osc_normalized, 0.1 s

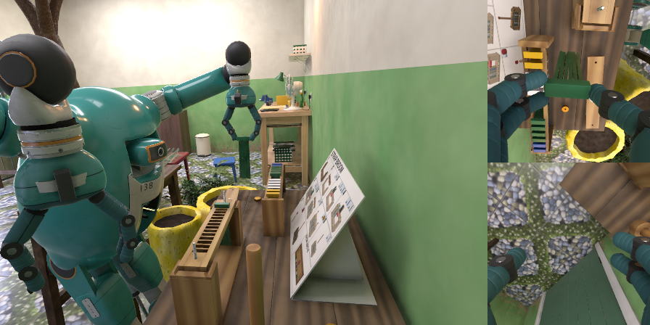R 310 -462 292, -1 0 -100, 68 74 0, 84, tips 0 -51 145, 12 50 147, -12 50 147. L 402 119 342, 0 1 -100, -100 -5 0, 38, tips 0 27 145, 12 -29 146, -12 -27 146. Base. Camera 589 -726 504, -21 94 -28, 98 20 -6

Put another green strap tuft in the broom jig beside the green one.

[0.000, 0.000, 0.000, 0.000, 0.000, 0.000, -0.33, 0.000, 0.000, 0.000, 0.000, 0.000, 0.000, 0.000, 0.000, 0.000, -0.050, -0.140, -0.001, 0.001, -0.008, 0.001, 0.64, 0.000, 0.000, 0.000, 0.000, 0.000, 0.000, 0.000, 0.000, 0.000, 0.000, 0.000, 0.000]
